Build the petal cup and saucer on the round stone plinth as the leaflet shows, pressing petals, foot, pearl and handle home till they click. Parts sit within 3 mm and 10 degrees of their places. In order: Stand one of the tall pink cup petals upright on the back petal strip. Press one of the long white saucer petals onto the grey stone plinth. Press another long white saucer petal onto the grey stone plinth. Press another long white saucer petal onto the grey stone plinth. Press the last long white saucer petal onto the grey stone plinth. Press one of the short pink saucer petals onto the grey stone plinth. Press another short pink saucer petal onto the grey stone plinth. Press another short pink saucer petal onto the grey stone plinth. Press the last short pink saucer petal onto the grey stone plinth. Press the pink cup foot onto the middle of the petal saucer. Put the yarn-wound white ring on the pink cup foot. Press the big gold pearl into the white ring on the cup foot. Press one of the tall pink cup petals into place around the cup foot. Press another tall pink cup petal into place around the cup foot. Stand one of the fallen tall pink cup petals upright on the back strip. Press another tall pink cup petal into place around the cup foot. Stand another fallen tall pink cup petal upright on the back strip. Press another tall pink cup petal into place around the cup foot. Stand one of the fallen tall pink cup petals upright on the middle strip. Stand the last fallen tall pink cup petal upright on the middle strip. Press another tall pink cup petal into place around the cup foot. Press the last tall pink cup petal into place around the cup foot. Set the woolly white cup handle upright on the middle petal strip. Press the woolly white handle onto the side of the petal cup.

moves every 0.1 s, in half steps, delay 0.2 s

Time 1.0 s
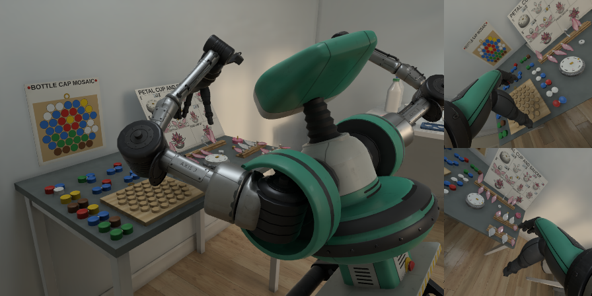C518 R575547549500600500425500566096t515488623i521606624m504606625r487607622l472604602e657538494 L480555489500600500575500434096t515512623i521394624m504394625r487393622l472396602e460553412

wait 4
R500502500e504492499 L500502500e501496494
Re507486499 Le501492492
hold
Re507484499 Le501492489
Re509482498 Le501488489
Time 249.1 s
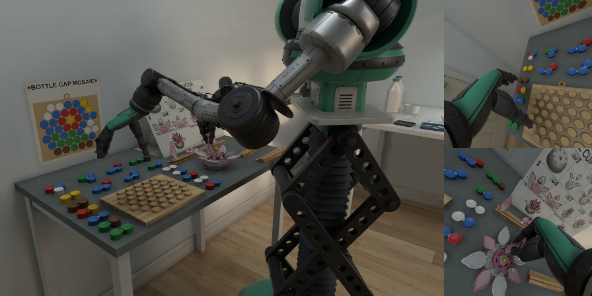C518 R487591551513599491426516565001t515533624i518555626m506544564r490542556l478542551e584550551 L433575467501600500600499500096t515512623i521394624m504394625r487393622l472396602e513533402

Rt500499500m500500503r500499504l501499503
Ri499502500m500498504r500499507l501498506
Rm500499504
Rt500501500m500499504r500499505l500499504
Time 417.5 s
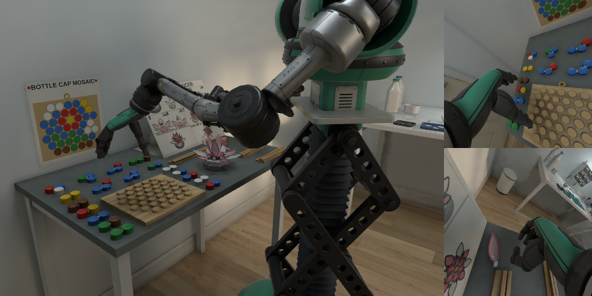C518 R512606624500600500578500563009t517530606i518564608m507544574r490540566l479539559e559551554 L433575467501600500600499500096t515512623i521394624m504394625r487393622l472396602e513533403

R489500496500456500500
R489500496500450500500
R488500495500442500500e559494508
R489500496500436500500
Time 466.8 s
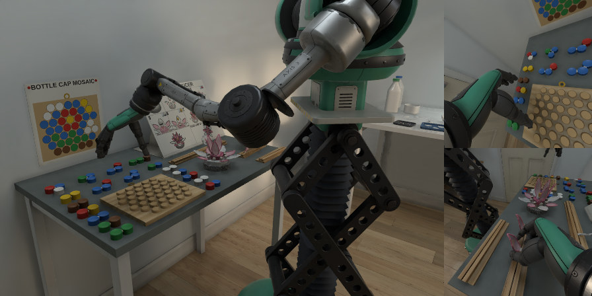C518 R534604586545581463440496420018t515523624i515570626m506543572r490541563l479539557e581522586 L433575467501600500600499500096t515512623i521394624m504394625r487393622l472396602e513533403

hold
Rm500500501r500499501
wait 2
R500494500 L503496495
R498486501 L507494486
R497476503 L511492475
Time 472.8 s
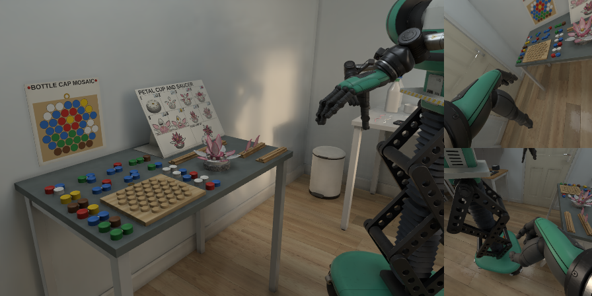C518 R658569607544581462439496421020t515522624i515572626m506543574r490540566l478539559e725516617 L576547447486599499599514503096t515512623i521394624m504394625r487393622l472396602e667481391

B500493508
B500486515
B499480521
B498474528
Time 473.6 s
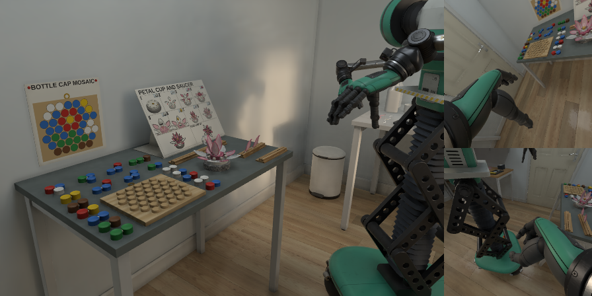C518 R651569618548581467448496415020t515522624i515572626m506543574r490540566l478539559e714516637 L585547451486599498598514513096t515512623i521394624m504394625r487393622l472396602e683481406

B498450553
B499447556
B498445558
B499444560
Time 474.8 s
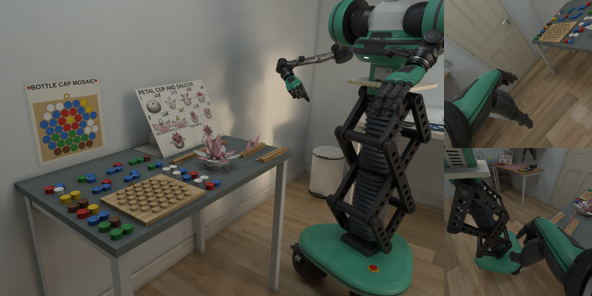C518 R596569658558581493495496400020t515522624i515572626m506543574r490540566l478539559e645516703 L618547479489599492580514558096t515512623i521394624m504394625r487393622l472396602e725481484

B498461542
B498465537
B498471531
B499477525
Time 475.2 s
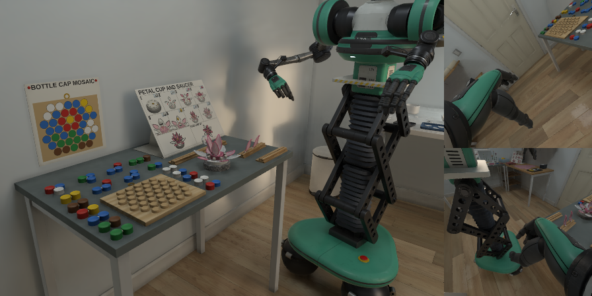C518 R580569663559581501507496400020t515522624i515572626m506543574r490540566l478539559e623516714 L624547488490599490572514568096t515512623i521394624m504394625r487393622l472396602e730481506

B499483518
B500489512
hold
B500498502
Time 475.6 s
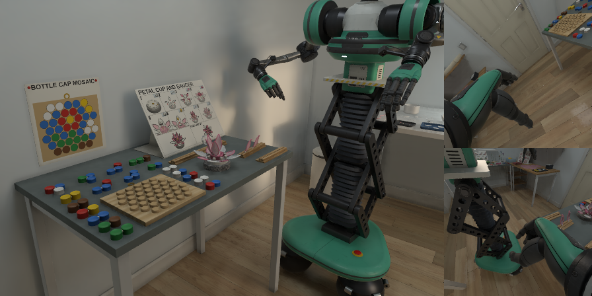C518 R573569665559581504512496401020t515522624i515572626m506543574r490540566l478539559e613516718 L626547493491599490569514571096t515512623i521394624m504394625r487393622l472396602e731481517

hold
B499498502
B500497503
B500495505
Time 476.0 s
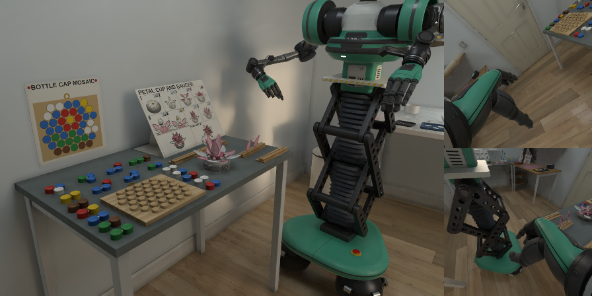C518 R572569665558581504513496401020t515522624i515572626m506543574r490540566l478539559e612516718 L626547493491599490568514572096t515512623i521394624m504394625r487393622l472396602e731481518

B500495505
B499494506
B499493507
B499493509
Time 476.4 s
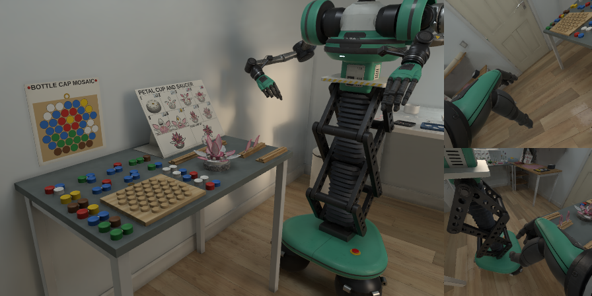C518 R570569665558581505514496401020t515522624i515572626m506543574r490540566l478539559e609516719 L626547494491599490567514573096t515512623i521394624m504394625r487393622l472396602e731481521

B500492509
B500491510
B499490510
B499490511
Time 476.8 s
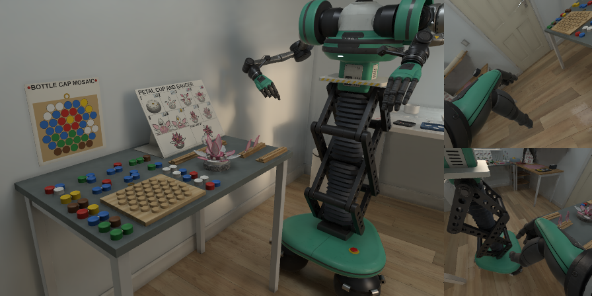C518 R566569666558581507517496402020t515522624i515572626m506543574r490540566l478539559e604516721 L628547496491599490565514575096t515512623i521394624m504394625r487393622l472396602e731481525

B499489511
B499489512
B499489512
B500489512
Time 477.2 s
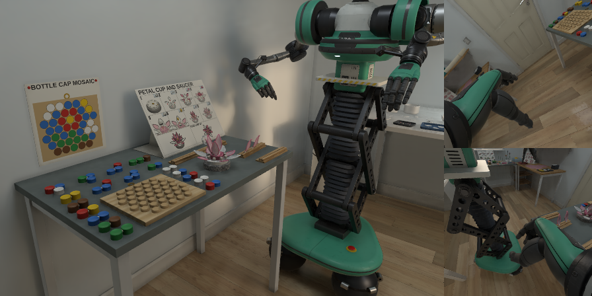C518 R563569666558581508520496402020t515522624i515572626m506543574r490540566l478539559e598516723 L629547499491599489563514576096t515512623i521394624m504394625r487393622l472396602e731481531

B500488512
B499488512
B499489512
B499489512
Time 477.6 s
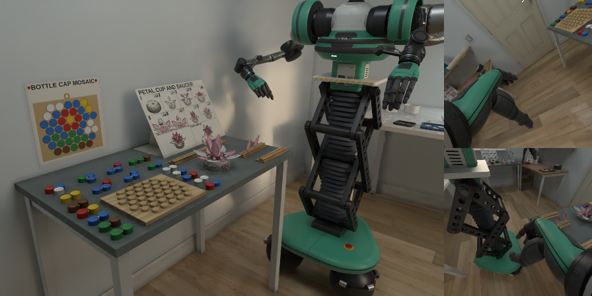C518 R557569667558581511524496403020t515522624i515572626m506543574r490540566l478539559e591516724 L629547502492599489560514579096t515512623i521394624m504394625r487393622l472396602e731481538

B499489512
B499489512
B500490511
B500490510
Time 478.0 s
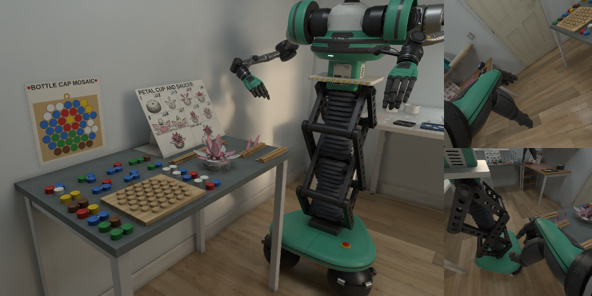C518 R553569667557581512526496404020t515522624i515572626m506543574r490540566l478539559e585516726 L631547504492599489558514581096t515512623i521394624m504394625r487393622l472396602e731481544

B499491510
B499492509
B500493508
B500493507
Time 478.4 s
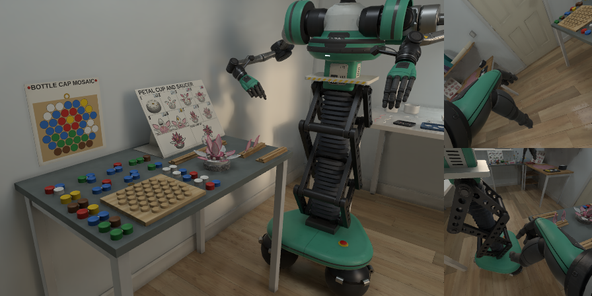C518 R549569667557581514529496404020t515522624i515572626m506543574r490540566l478539559e579516727 L631547507493599489555514582096t515512623i521394624m504394625r487393622l472396602e730481549

B499494507
B499495506
B500496505
B500496503
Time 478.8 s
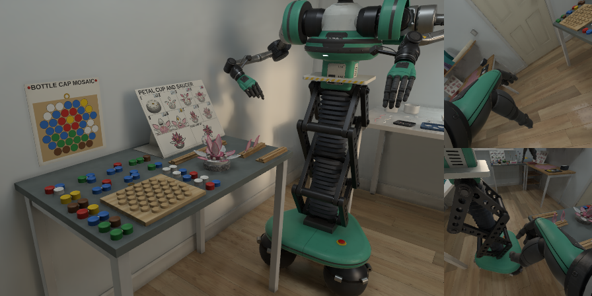C518 R546569667557581515531496405020t515522624i515572626m506543574r490540566l478539559e575516727 L632547508493599488554514583096t515512623i521394624m504394625r487393622l472396602e730481553

B500497502
hold
hold
hold
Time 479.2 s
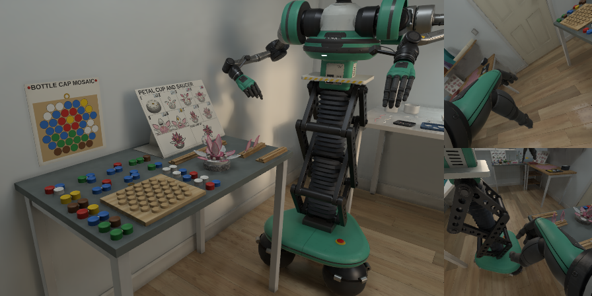C518 R545569667556581516532496405020t515522624i515572626m506543574r490540566l478539559e574516727 L632547509493599488553514584096t515512623i521394624m504394625r487393622l472396602e729481554

hold
hold
hold
hold
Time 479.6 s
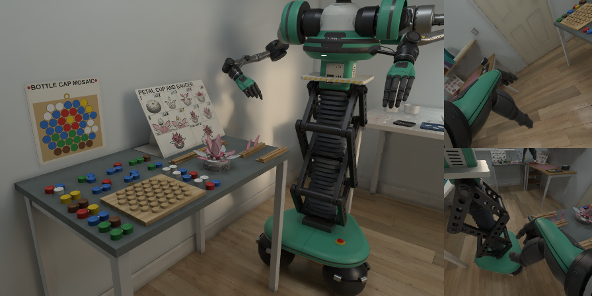C518 R545569667556581516532496405020t515522624i515572626m506543574r490540566l478539559e574516728 L632547509493599488553514584096t515512623i521394624m504394625r487393622l472396602e729481554

hold
hold
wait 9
R499500493500498503500t500502500i500497500
R500502484498498504500t500505500i500494500
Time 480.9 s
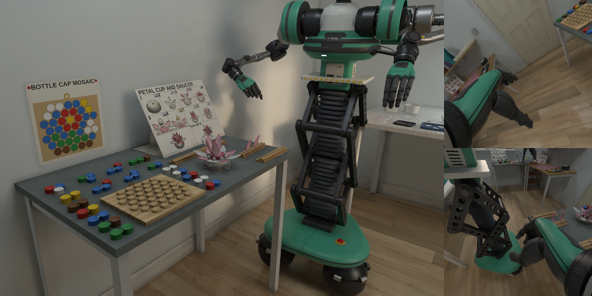C518 R545569667556581516532496405020t515522624i515572626m506543574r490540566l478539559e574516728 L632547509493599488553514584096t515512623i521394624m504394625r487393622l472396602e729481554

R500504472498496507500
R501506463498494510500t500504500i500495500
R501508450497492515500t500501500i500497499e492530481
R502510439495490519500t500501500i500497499m500500499r500500499l501500499e492538475
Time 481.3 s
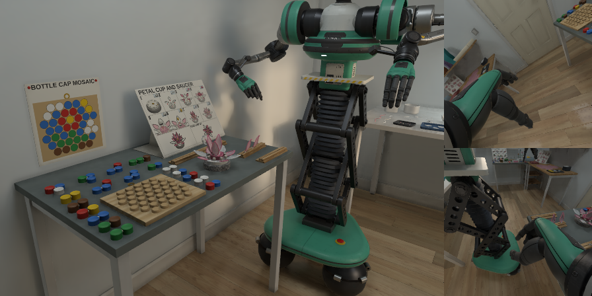C518 R545570662552584516535496406013t515527624i515566626m506543574r490540566l478539559e572517727 L632547509493599488553514584096t515512623i521394624m504394625r487393622l472396602e729481554

R502510423493486524500m499500500r500501500l501500500e481536474
R501510411493482529500t500501500i500498500m500500499r500500499l500500499
R503512397490480535500m500500499r500500499
R504514388485478538500m500500498r500500498l500500499
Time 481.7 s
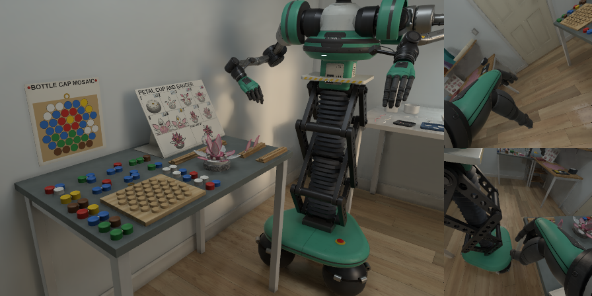C518 R545573648537591518544500410011t515528624i516563625m506543574r490540565l479539559e568524721 L632547509493599488553514584096t515512623i521394624m504394625r487393622l472396602e729481554

R505514384482476541500t500501500i500502500m500500501r500500501l500500501
R505514384480474542500i499502500
R505516387478474542500
R505518387475474542500
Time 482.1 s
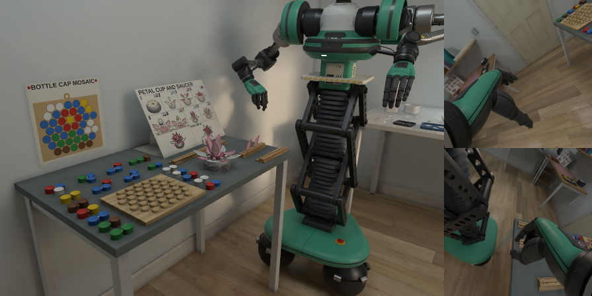C518 R545576624508599512558505419010t515528624i516564625m506543574r490540565l478539559e555529713 L632547509493599488553514584096t515512623i521394624m504394625r487393622l472396602e729481554

R502518387475476539500
R501520388475476536500
R501524398476478530500e492540437
R500526409478480526500
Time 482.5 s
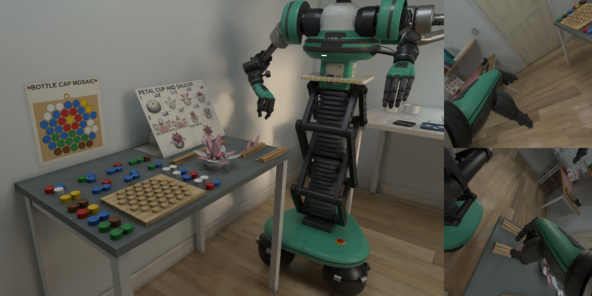C518 R544580600480598495570511429010t515529624i515564625m506543574r490540566l478539560e546535700 L632547509493599488553514584096t515512623i521394624m504394625r487393622l472396602e729481554

R499526426481486521500
R495526444486488517500
R495526465489492512500
R493522479492494506500
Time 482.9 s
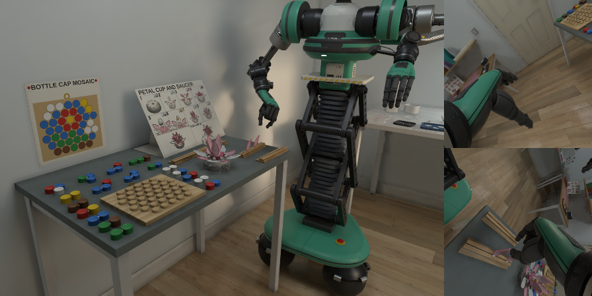C518 R543585584466592480576514436010t515529624i515564625m506543574r490540566l478539560e547541689 L632547509493599488553514584096t515512623i521394624m504394625r487393622l472396602e729481554

R495516491
R497508497497498503500
R498504501
hold
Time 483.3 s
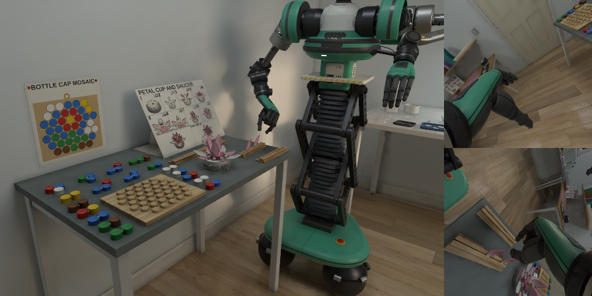C518 R542589581464590476577514438010t515529624i515564625m506543574r490540566l478539560e547542688 L632547509493599488553514584096t515512623i521394624m504394625r487393622l472396602e729481554

R500502500
hold
hold
hold
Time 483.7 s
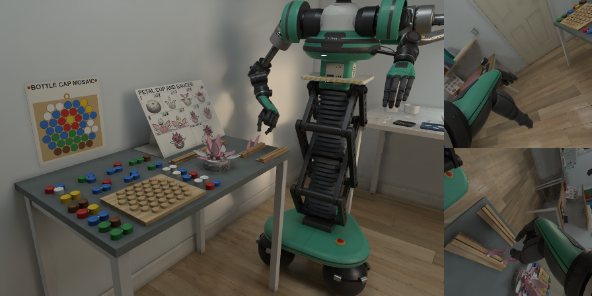C518 R542589581463590476577515438010t515529624i515564625m506543574r490540566l478539560e547542688 L632547509493599488553514584096t515512623i521394624m504394625r487393622l472396602e729481554

R494506508500502500500
R487516516500504500500
R484526518500506500500
R483530517
R485532513500502500500
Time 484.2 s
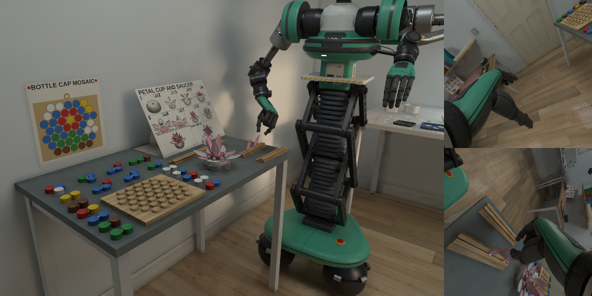C518 R540591583463590477576515436010t515529624i515564625m506543574r490540566l478539560e548542690 L632547509493599488553514584096t515512623i521394624m504394625r487393622l472396602e729481554

R488530510
R492524506e507504502
R494514505e508504501
R497508503e506502501
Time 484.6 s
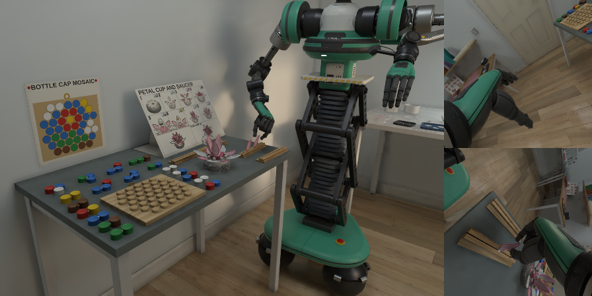C518 R537598585463590477575514435010t515529624i515564625m506543574r490540566l478539560e548541692 L632547509493599488553514584096t515512623i521394624m504394625r487393622l472396602e729481554

hold
hold
Rt500503500i500498500
Rt500505500i501496500
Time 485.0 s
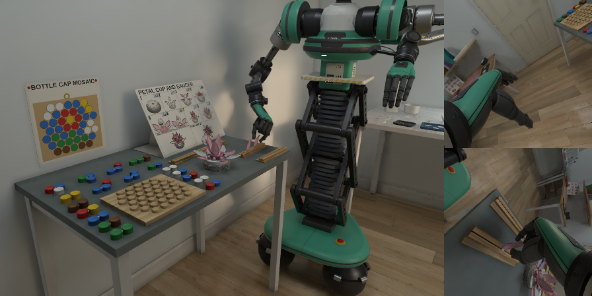C518 R537599586463590477575514435010t515529624i515564625m506543574r490540566l478539560e549542692 L632547509493599488553514584096t515512623i521394624m504394625r487393622l472396602e729481554

hold
Rt500505500i501496500
Rt500504500i500496500
Rt500504500
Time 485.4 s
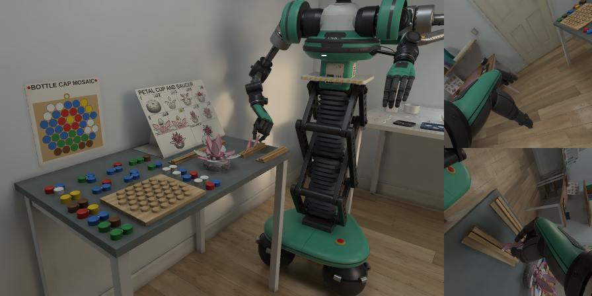C518 R537599586463590477575514435003t515534624i516561625m506543574r490540566l478539560e549542692 L632547509493599488553514584096t515512623i521394624m504394625r487393622l472396602e729481554

Rt500504500i500496500
Rt499504500i500496500
Rt499504500i500496500
Rt500505500i501496500
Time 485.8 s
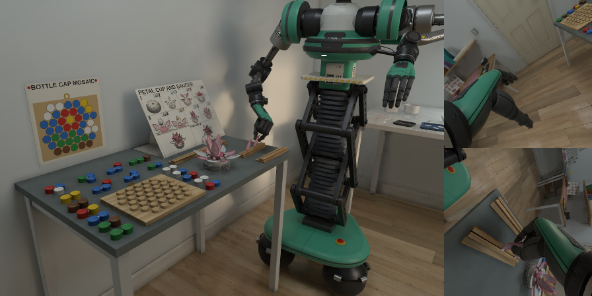C518 R537599586463590477575514435000t515538624i516556625m506543574r490540566l478539560e549542692 L632547509493599488553514584096t515512623i521394624m504394625r487393622l472396602e729481554

R500498500t500502500i500498500
R500492500t501502499i501497499m500500499r500500499l501500499
R500486500m500500498r500500498l501500498
R500480500t501505499i501496499
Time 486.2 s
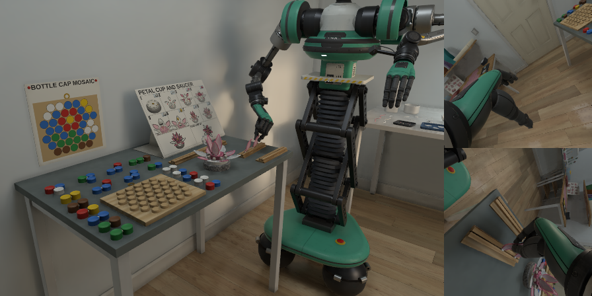C518 R537599586463590477575514435000t515540625i516555626m506543574r490540566l478539560e549541692 L632547509493599488553514584096t515512623i521394624m504394625r487393622l472396602e729481554

R500480500t500505499m500500498r500501498
R500484500
R498490501
R498494501
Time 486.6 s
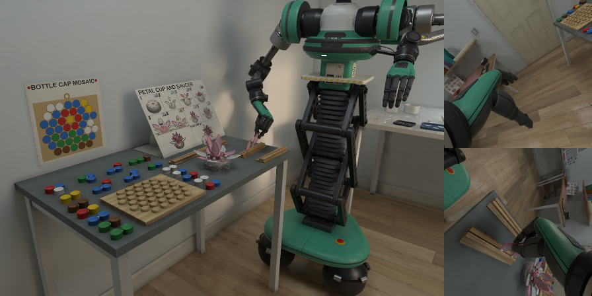C518 R537595586463590477575514435000t515541625i517555626m506543572r490541563l479539558e548541692 L632547509493599488553514584096t515512623i521394624m504394625r487393622l472396602e729481554

R500498500
hold
hold
R499492498t501507497i501492497m500500499r500500499l500501499
R497484497t501511496i502488496m500500497r500500497l500500498
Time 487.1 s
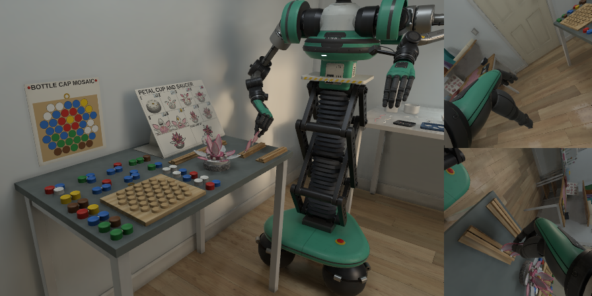C518 R537594586463590477575514435000t515541625i517555626m506543571r490541563l479539558e548541692 L632547509493599488553514584096t515512623i521394624m504394625r487393622l472396602e729481554

R492478491t501512496i502487495
R487474485t501512496m500500497r500500497l501500498
R478470474m500500497r500500497l501501498
R471466462500498497500m500500497l501501498
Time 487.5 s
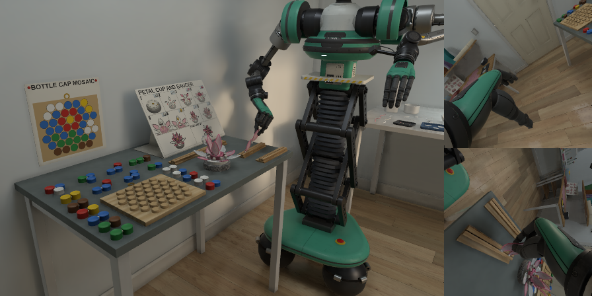C518 R536591585463590477575514435000t515541624i517553626m506543569r490541561l479539556e546540691 L632547509493599488553514584096t515512623i521394624m504394625r487393622l472396602e729481554

R461464449500496497500m500500497r499501497l500500498
R453464440m500500497l500500498
R444464429499496498500
R438464422500494497500e471498408
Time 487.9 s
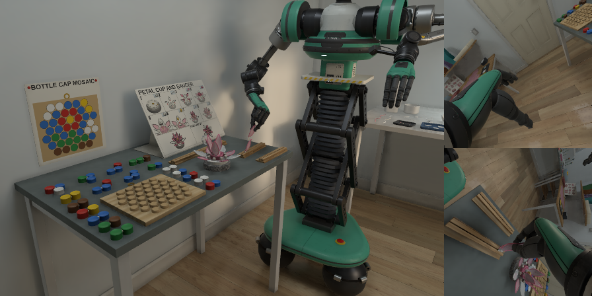C518 R530584576464590476576513437000t515541625i517553626m506543565r490541558l479540553e541541680 L632547509493599488553514584096t515512623i521394624m504394625r487393622l472396602e729481554

R433464418500492497500m500501499r500501499l500501499e473492398
R433470415500494497500
R433476415499494498500
R433482415499494498500
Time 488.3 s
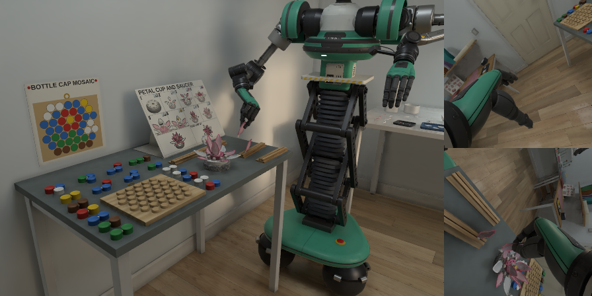C518 R517577560468591475579512440000t515541625i517553626m506544563r490542557l478541552e535539660 L632547509493599488553514584096t515512623i521394624m504394625r487393622l472396602e729481554

R436494423
R447510435500498500500
R468530461
R486542486
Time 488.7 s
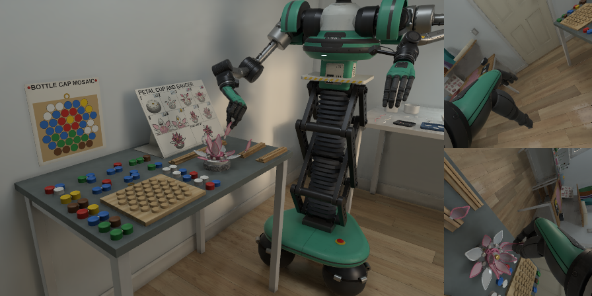C518 R505575543470592474582510443000t515541624i517553626m506544563r490542556l478541551e532532640 L632547509493599488553514584096t515512623i521394624m504394625r487393622l472396602e729481554

R497544500498500501500
R500534503
R498520501
R500510500
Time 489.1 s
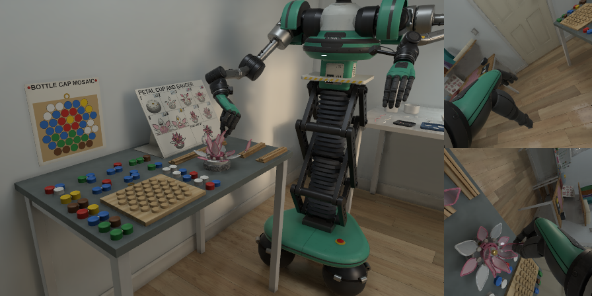C518 R502582539471592473582510443000t515541624i517553626m506544563r490542556l478541551e534531636 L632547509493599488553514584096t515512623i521394624m504394625r487393622l472396602e729481554

hold
hold
Rt502512496m500501500r500501499l500501499
R498500501
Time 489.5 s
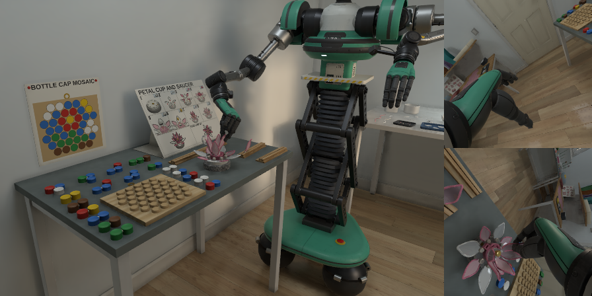C518 R502584539471592473582510443000t515541625i517553626m506545563r490543556l478541551e534532636 L632547509493599488553514584096t515512623i521394624m504394625r487393622l472396602e729481554

hold
hold
hold
R504502499497498500500
R507506499496498498500
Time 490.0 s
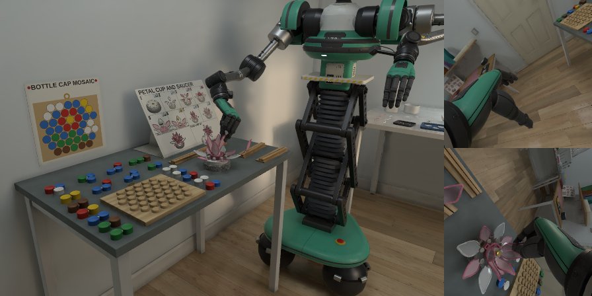C518 R502585540471592473582510443000t515541625i517553626m506545563r490543555l478542551e534532636 L632547509493599488553514584096t515512623i521394624m504394625r487393622l472396602e729481554

R509508498495498497500
R506508498
R503510500
R500510500
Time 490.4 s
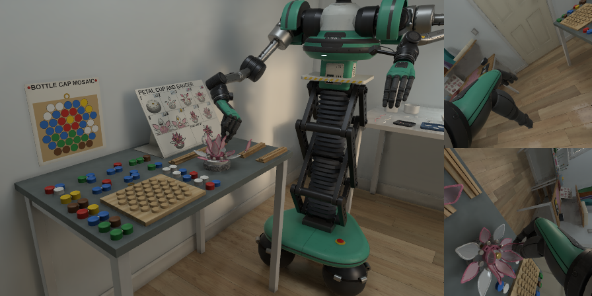C518 R503586539472591470583507444000t515541625i517553626m506545563r490543555l478542551e535533636 L632547509493599488553514584096t515512623i521394624m504394625r487393622l472396602e729481554

R500508500
R500506500
R501510502
R501512502
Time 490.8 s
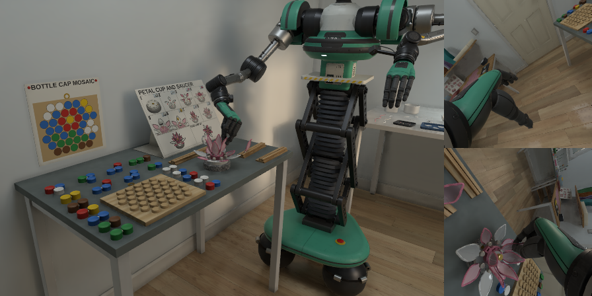C518 R503588539472591470583507444000t515541625i517553626m506545563r490543555l478542551e535533636 L632547509493599488553514584096t515512623i521394624m504394625r487393622l472396602e729481554

R498514501
R500500500500500500500
R497494500t503511496
hold
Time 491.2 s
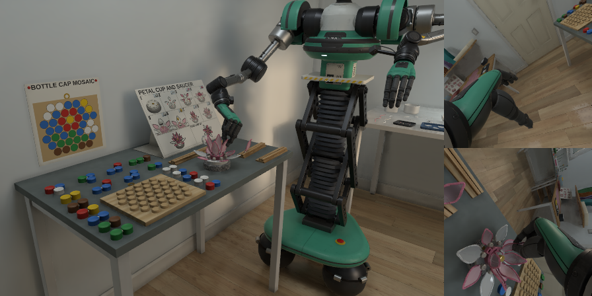C518 R504589539472591470583507444000t515542624i517554626m506545563r490543555l478542551e535533636 L632547509493599488553514584096t515512623i521394624m504394625r487393622l472396602e729481554

hold
R501500502
hold
hold
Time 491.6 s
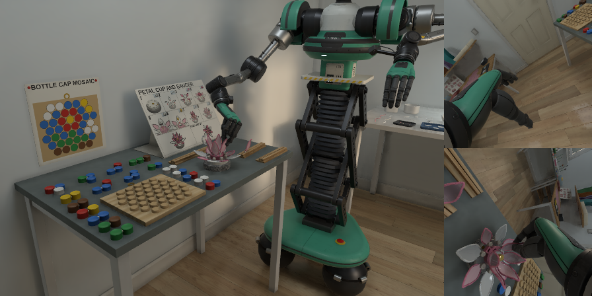C518 R503588539472591470583506444000t516542624i517554626m506545563r490543555l478542551e535533636 L632547509493599488553514584096t515512623i521394624m504394625r487393622l472396602e729481554

R498502501
R497504503500498500500
R498506501
R500508500
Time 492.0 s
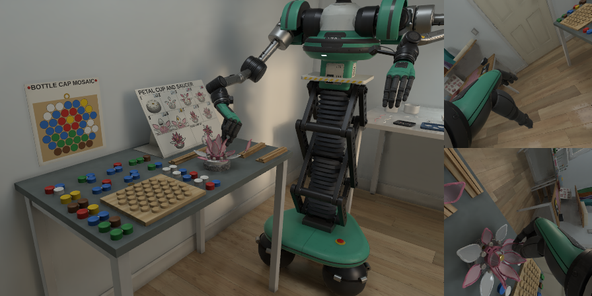C518 R503589539473591470583506444000t516542624i517554626m506545563r490543555l478542551e535533636 L632547509493599488553514584096t515512623i521394624m504394625r487393622l472396602e729481554

R500512500
R500510503
R500500500
hold
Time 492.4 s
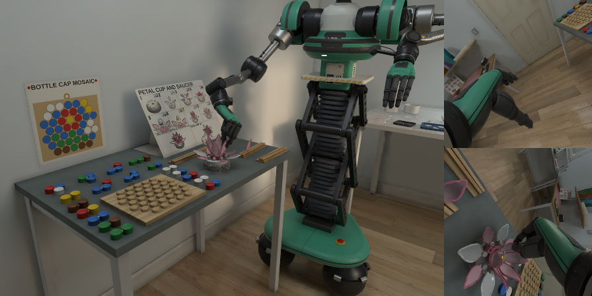C518 R503590539473591469583506445000t515541624i517554626m506545563r490543555l478542551e535533636 L632547509493599488553514584096t515512623i521394624m504394625r487393622l472396602e729481554

hold
hold
hold
hold
Ri501489496
